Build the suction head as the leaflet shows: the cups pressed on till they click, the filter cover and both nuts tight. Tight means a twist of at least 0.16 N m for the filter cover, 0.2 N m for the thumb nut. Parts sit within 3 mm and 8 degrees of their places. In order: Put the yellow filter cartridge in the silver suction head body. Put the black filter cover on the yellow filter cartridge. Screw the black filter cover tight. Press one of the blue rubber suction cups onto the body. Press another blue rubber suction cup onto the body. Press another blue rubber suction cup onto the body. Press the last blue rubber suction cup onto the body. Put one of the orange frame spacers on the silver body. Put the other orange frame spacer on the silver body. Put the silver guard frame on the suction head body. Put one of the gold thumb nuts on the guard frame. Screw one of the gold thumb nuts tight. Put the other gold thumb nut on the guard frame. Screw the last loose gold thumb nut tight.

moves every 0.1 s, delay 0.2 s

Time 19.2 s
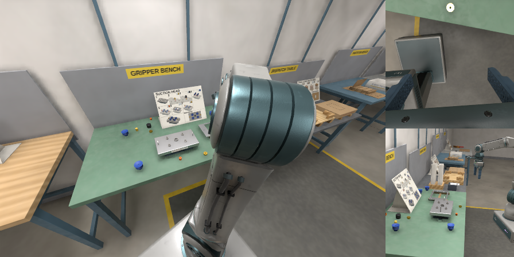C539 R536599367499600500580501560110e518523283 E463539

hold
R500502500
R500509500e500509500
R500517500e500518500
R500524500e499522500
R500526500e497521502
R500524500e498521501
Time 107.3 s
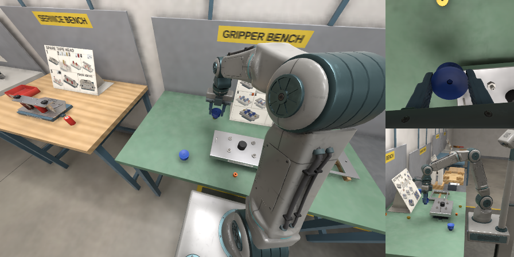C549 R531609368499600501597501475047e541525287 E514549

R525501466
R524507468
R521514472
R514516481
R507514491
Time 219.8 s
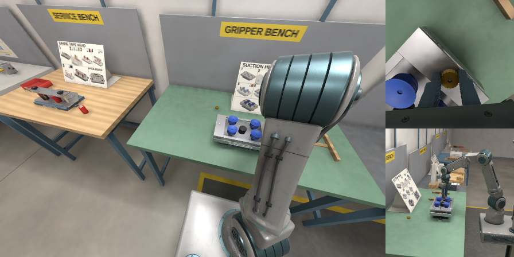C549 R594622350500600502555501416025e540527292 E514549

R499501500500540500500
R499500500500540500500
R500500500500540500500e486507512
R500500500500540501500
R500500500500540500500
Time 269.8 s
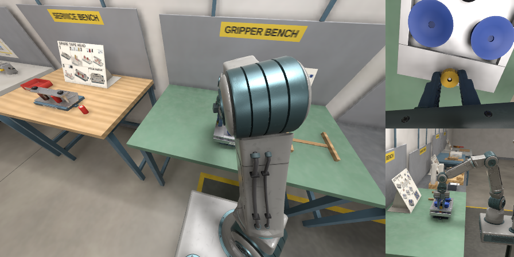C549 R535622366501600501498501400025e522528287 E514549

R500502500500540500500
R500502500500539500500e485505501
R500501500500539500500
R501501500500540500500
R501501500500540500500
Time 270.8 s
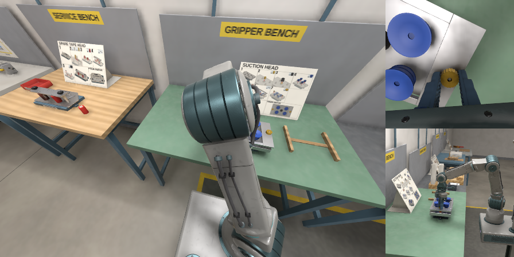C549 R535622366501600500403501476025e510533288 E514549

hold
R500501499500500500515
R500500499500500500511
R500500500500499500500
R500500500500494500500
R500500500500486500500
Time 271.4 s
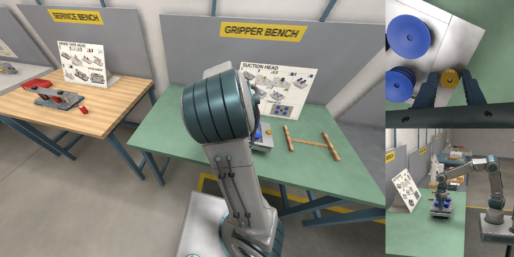C549 R535622366501600500403501477036e509533288 E514549

R501499499500471500500
R501500499500456500500
R500499500500449500500e516493498
R499499501500448500500
R499500500500448500500
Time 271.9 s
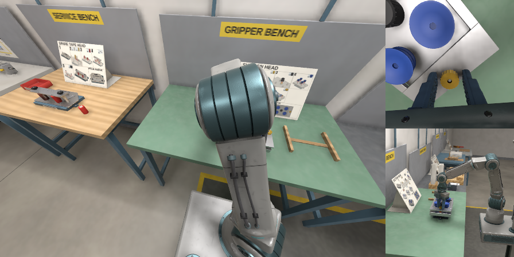C549 R535622366501600501427501432036e514530287 E514549

R501500500500448501500
R501500500500449500500
R500500500500449500500
R500500500500448500500
R501499500500448500500
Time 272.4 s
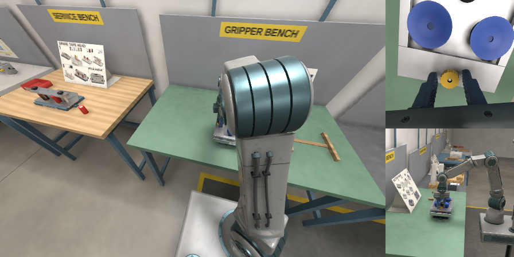C549 R535622366500600501513501401036e523528287 E514549

R500500500500448500500e507499500
R499500500500448500500
R500500500500448500500
R500499500500448500500
R500500500500448500500
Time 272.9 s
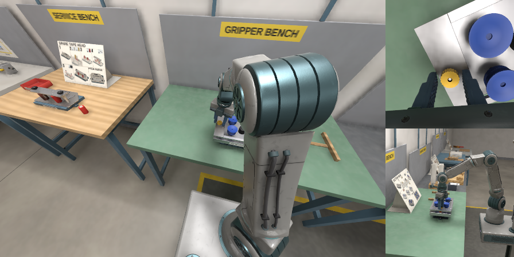C549 R535622366499600501584501446036e528526287 E514549

R500500501500448500500
R501500500500448500500
R500500500500448500500
R500500500500448499500
R500499500500448499500
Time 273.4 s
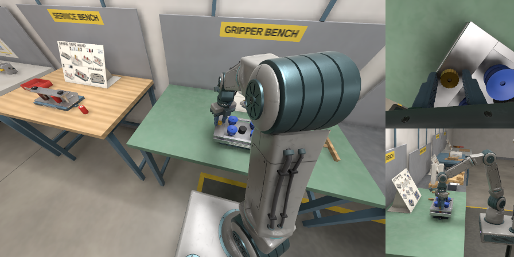C549 R535622366499600500592501539036e533526287 E514549

R500499499500448500500e503500499
R500500499500448500500
R500501500500448500500
R501500500500448500500
R500500500500448500500
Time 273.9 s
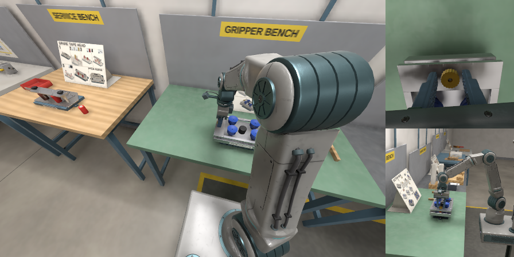C549 R535622366500600499511501599036e536525287 E514549

R500500500500448500500
R500500500500448500500
R500500500500452500500
R500500500500470500500
R500500500500489500500
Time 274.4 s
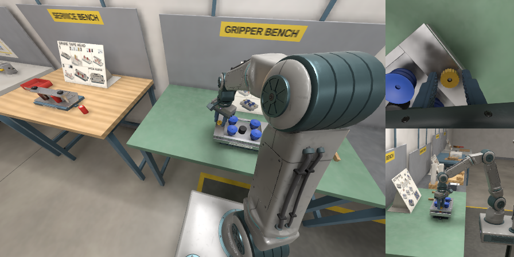C549 R535622366501600499425501566036e539525287 E514549

hold
hold
R500500500500500500464
hold
hold
hold
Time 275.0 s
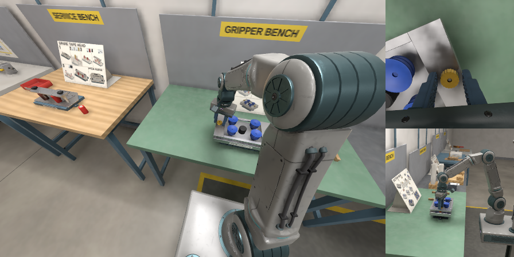C549 R535622366501600499414501552036e540525287 E514549

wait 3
R500501500500503500500
R500501500500517500500
R500501500500532500500
R500501500500539500500
R500501500500540500500e492500500
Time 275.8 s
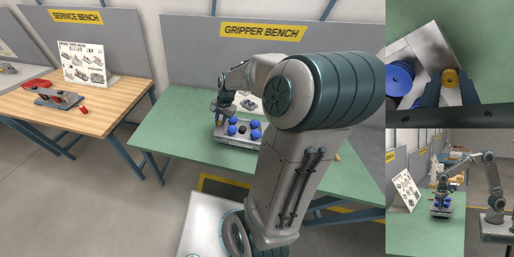C549 R535622366501600499424501565026e540525287 E514549

R500501500500541500500
R500501500500541500500
R500501500500540500500
R500501499500540500500
R501501499500541500500
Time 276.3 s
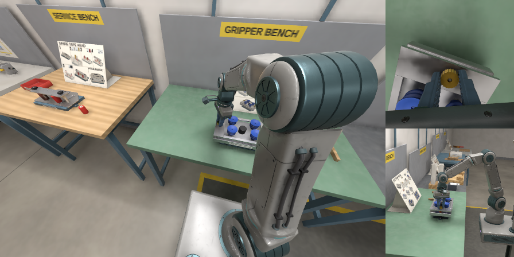C549 R535622366500600499488501599026e537525287 E514549

R501501499500541500500
R500501499500540500500
R500501499500540500500
R500501499500541500500
R500501499500541500500
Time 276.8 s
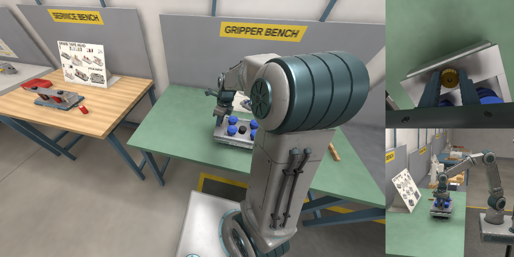C549 R535622366499600499559501581026e535526287 E514549

R500501499500540500500e492501500
R500501500500540500500
R500501499500541500500
R500500499500541500500
R500500499500540500500
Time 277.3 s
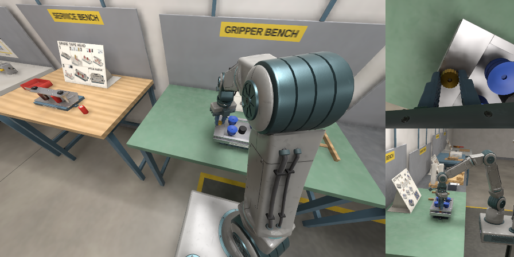C549 R535622366499600500598501519026e532526287 E514549

R500500500500540500500
R500500500500540500500
R500500500500541500500
R500501500500541500500e490502500
R500501500500540500500
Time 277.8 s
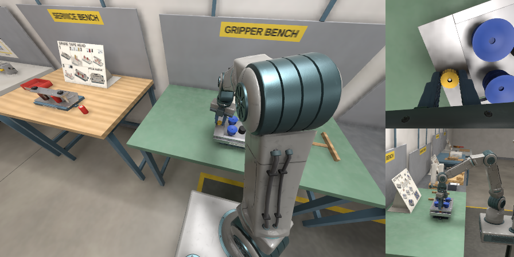C549 R535622366499600501588501453026e529526287 E514549

R500500499500540500500
R500500499500540500500
R500500499500540500500
R500500499500541500500
R500500500500541500500e487503500
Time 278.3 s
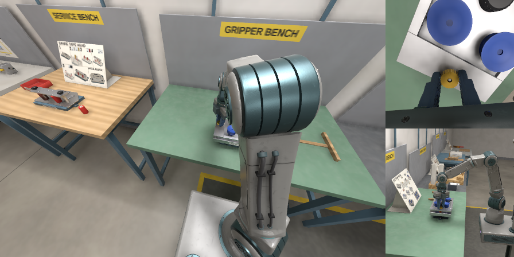C549 R535622366500600501526501403026e524527287 E514549

R500500500500540500500
R500500500500540500500
R500500500500540500500
R500500500500540500500
R500500500500538500500
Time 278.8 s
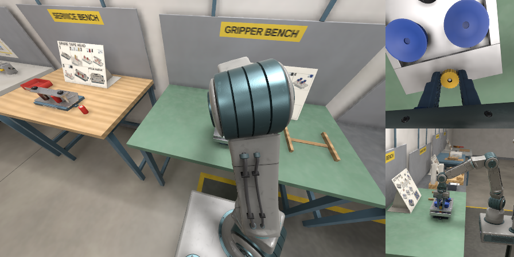C549 R535622366501600501453501412026e519529287 E514549

R500500500500524500500
hold
R500500500500501500500
hold
hold
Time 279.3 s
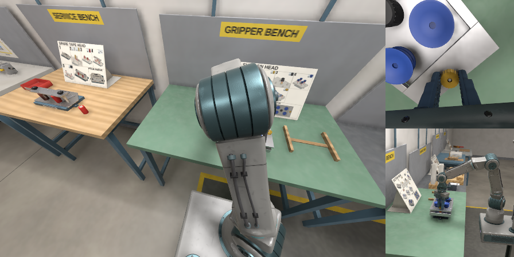C549 R535622366501600500420501440026e514531288 E514549

hold
R500500500500500500515
R500500500500500500510
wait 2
R500500500500496500500
R500500500500478500500
R501500500500459500500
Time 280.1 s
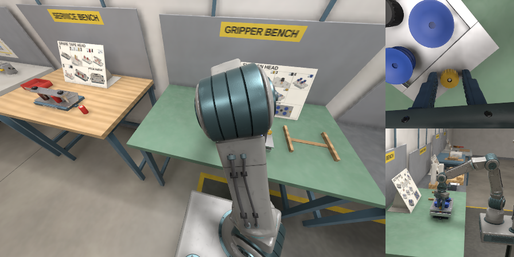C549 R535622366501600500420501440036e514531288 E514549

R501500500500449500500e513495499
R500500500500447500500
R499500500500447500500
R500500500500448500500
R500499500500447500500
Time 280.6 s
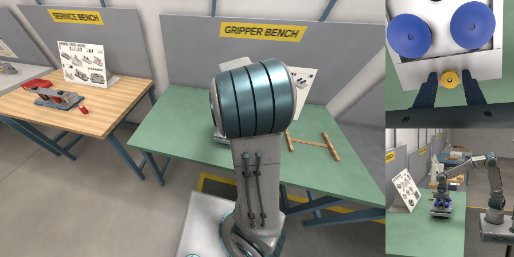C549 R535623366501600501468501405036e520529287 E514549

R500499500500447500500
R501499500500447500500
R500500499500447500500
R500500500500447500500e506499500
R500500500500448500500
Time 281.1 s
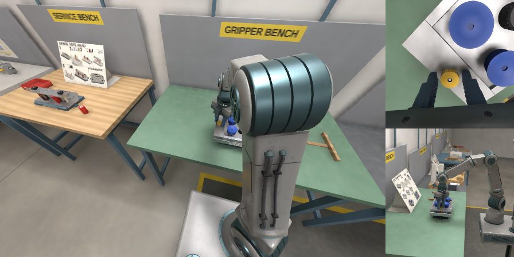C549 R535622366500600501569501427036e527527287 E514549

R500500500500448500500
R500500500500447500500
R500500500500447500500
R500500500500447500500
R500500500500447500500
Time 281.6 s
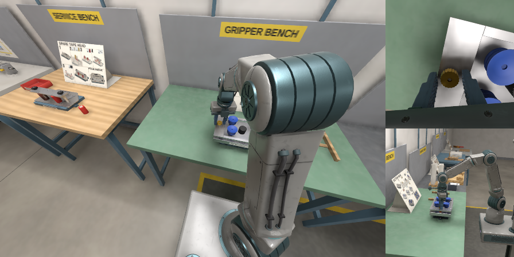C549 R535622366499600501599501516036e531526287 E514549

R500500500500447499500
R500500500500447499500
R500499500500447500500
R500499500500447500500e503500500
R500500500500447500500
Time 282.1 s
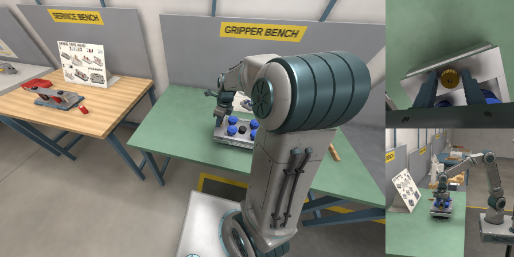C549 R535622366500600499541501591036e536526287 E514549

R500501500500447500500
R501500500500448500500
R500500500500447500500
R500500500500450500500
R501500500500469500500
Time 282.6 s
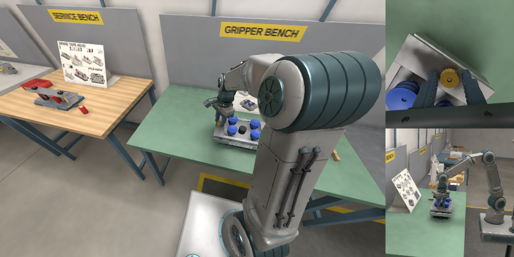C549 R535622366500600499448501585036e538525287 E514549

R500500499500489500500
hold
hold
R500500500500500500465
hold
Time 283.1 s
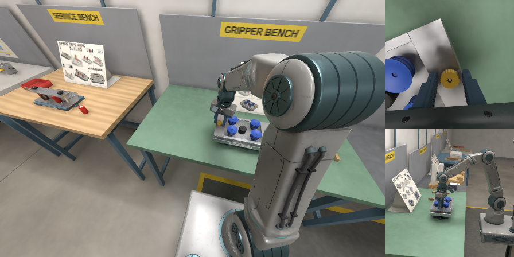C549 R535622366501600499414501551036e540525287 E514549

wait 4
R500501500
R500501500500503500500
R500501500500517500500
R500501500500532500500
R500501500500539500500
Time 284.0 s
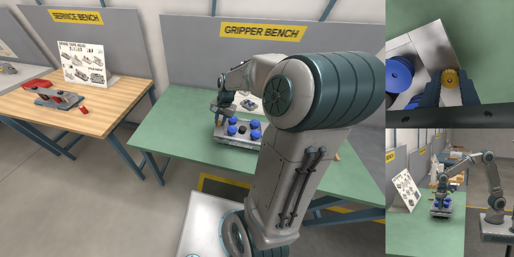C549 R535622366501600499415501553025e540525287 E514549

R500501500500541500500
R500500500500541500500
R500500500500541500500e492501499
R500501500500541500500
R500501500500540500500
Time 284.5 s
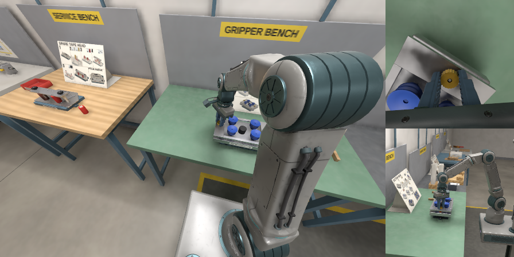C549 R535622366500600499466501594025e538525287 E514549

R500501500500540500500
R500501499500541500500
R500501499500541500500
R501500499500540500500
R501500499500540500500
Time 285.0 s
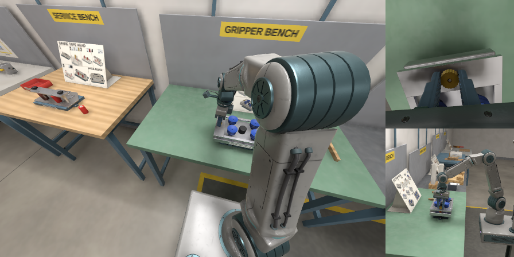C549 R535622366500600499540501592025e535526287 E514549

R501500499500540500500
R500500499500540500500
R500500499500541500500e492500499
R500500499500541500500
R500500499500540500500
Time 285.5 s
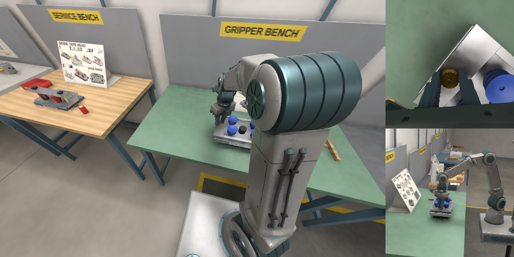C549 R535622366499600500592501540025e533526287 E514549

R500500499500540500500
R500500499500540500500
R500500499500541500500
R500500499500541500500
R500500499500540500500e491502500
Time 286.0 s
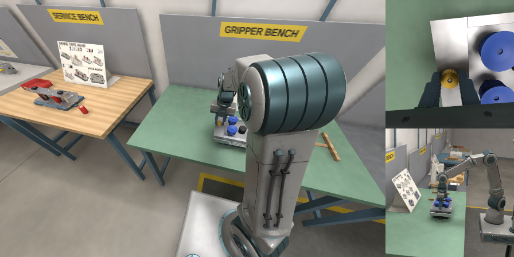C549 R535622366499600501594501467025e529526287 E514549

R500500499500540500500
R500500499500540500500
R500500499500540501500
R500500499500541501500
R500500499500541500500
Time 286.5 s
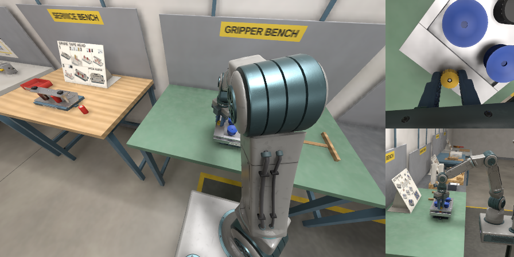C549 R535622366500600501547501412025e525527287 E514549

R500500499500540500500e487503500
R500500499500540500500
R500500499500540500500
R500500499500540500500
R500500499500541500500
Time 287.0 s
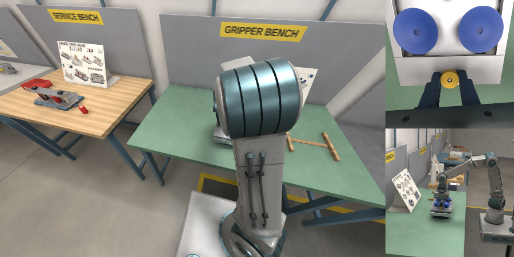C549 R535623366500600501481501402025e520529287 E514549

R500500499500538500500
R500500499500524500500
hold
hold
hold
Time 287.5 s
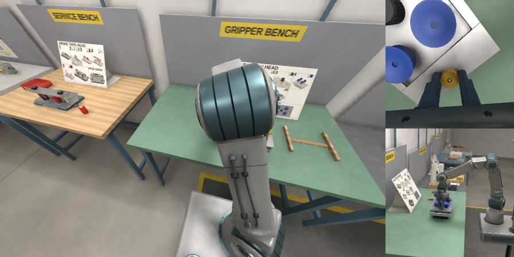C549 R535623366501600501420501440025e515530287 E514549

hold
R500500499500499500515
R500500499500499500511
hold
hold
R500500500500496500500
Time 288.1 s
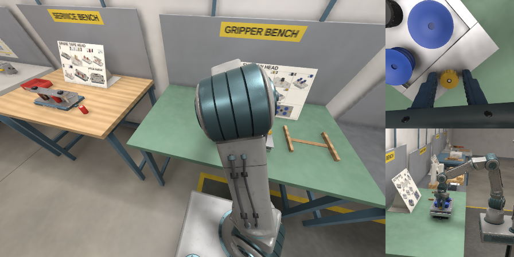C549 R535623366501600501420501440036e514530287 E514549

R500500500500478500500
R500500501500459500500
R501499501500450500500
R501499500500447500500
R500500500500447500500e511497499
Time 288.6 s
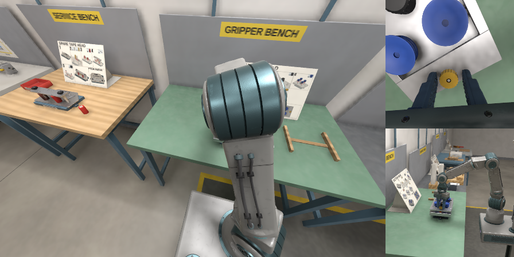C549 R535623366501600501435501424036e518529287 E514549

R500500500500447500500
R500500500500447500500
R501500500500447500500
R500500500500447500500
R499500500500447500500
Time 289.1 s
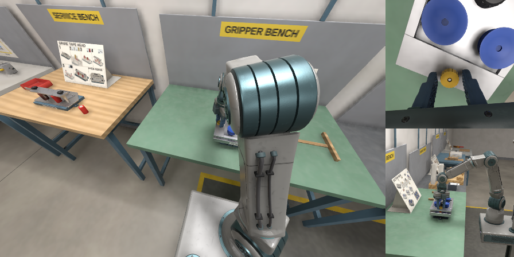C549 R535622366500600501535501407036e525527287 E514549

R500500500500448500500
R500500500500448500500
R500500500500447500500
R500500499500447500500e505499500
R501500499500447500500
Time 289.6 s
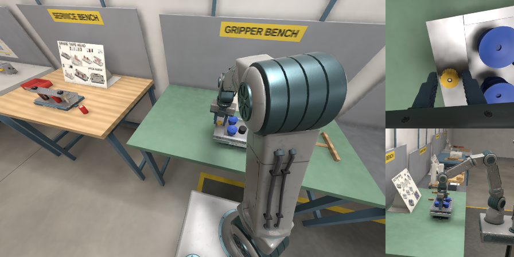C549 R535623366499600501597501477036e530526287 E514549

R500500500500447500500
R501499500500447500500
R500499500500447499500
R500500500500447500500
R500500500500447500500
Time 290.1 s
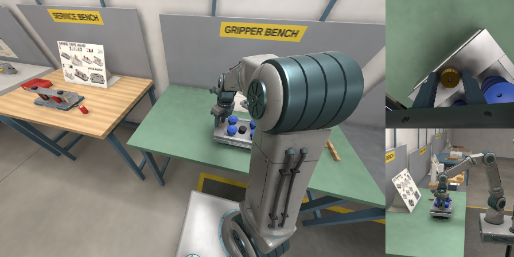C549 R535623366499600499573501568036e534526287 E514549

R500500500500447500500
R500500500500447500500
R501500501500448500500
R501500500500448500500e502500500
R500500500500447500500
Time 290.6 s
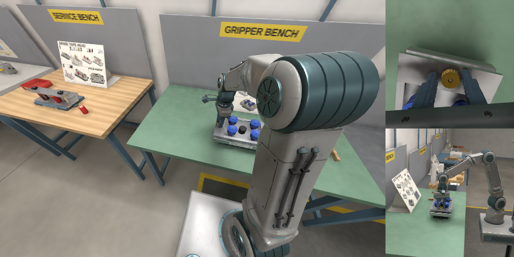C549 R535623366500600499484501599036e538525287 E514549

R499500500500450500500
R500500500500469500500
R500500499500489500500
hold
hold
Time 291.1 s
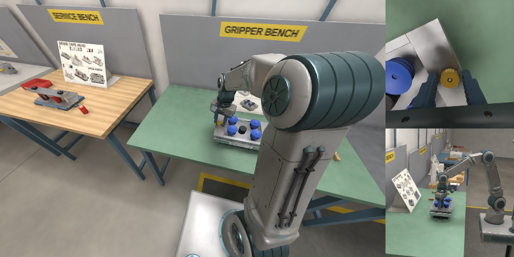C549 R535623366501600499416501555036e540525287 E514549

R500500500500500500464
hold
hold
hold
hold
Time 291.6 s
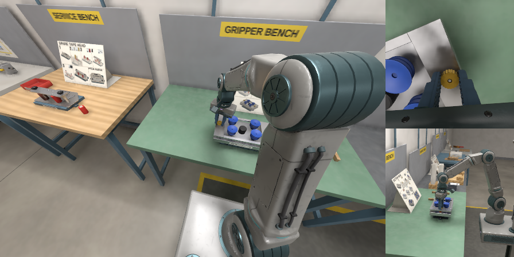C549 R535623366501600499414501552025e540525287 E514549

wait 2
R501501500500503500500
R501501500500517500500
R501501500500532500500
R500501500500539500500
R500501500500541500500
R500501500500541500500
R500500500500541500500
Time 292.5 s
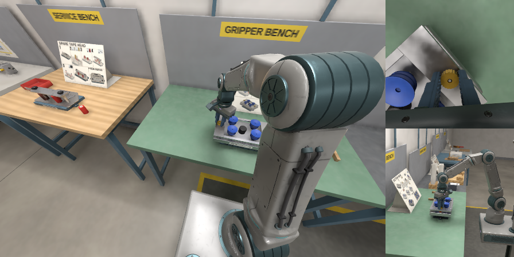C549 R535623366501600499434501575025e539525287 E514549

R500500500500541500500
R500500500501541500500
R500500500500540500500e492500499
R500500500500540500500
R501500500500540500500
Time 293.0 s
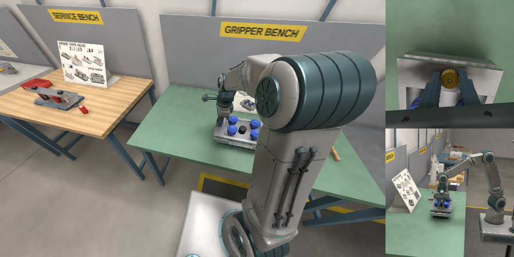C549 R535623366500600499511501599025e537526287 E514549

R501500500500540500500
R501500500500541500500
R501500500500541500500
R500500499500540500500
R500500499500540500500
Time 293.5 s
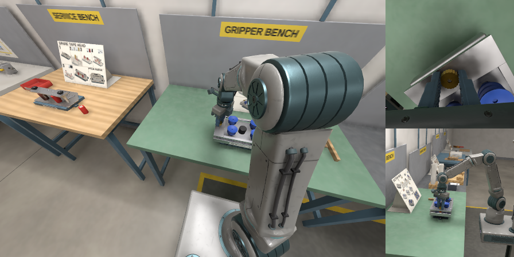C549 R535623366499600500576501565025e534526287 E514549

R500500499500540500500
R500500499500541500500
R500500499500541500500e491501500
R500500499500540500500
R500500499500540500500
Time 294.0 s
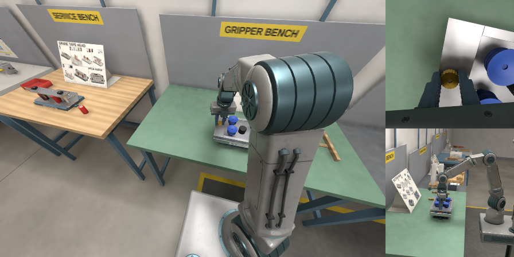C549 R535623366499600501600501504025e531526287 E514549

R500500499500540500500
R499500499500540501500
R499500499500540501500
R499500499500541500500
R499500499500541500500e489503500
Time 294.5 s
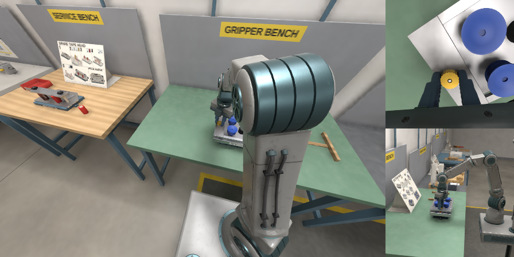C549 R536623366500600501576501435025e527527287 E514549

R499500500500540500500
R499500500500540500500
R499500500500540500500
R499500500500540500500
R499500500500540500500
